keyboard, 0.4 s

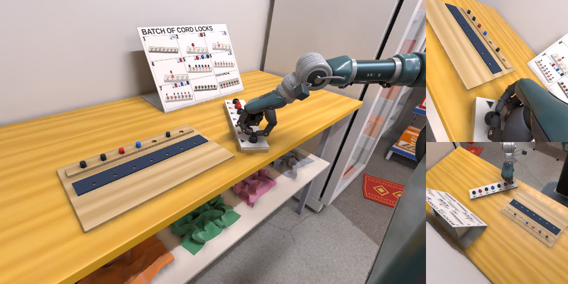R 128 330 563, -6 100 -4, -95 -4 32, 1, tips 18 35 106, 18 57 108, 7 44 63, -10 41 57, -21 40 52. Base. Camera 367, 2 53 84, 100 -4 0

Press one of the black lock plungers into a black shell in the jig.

> f4 x1 ring 0 2 -1
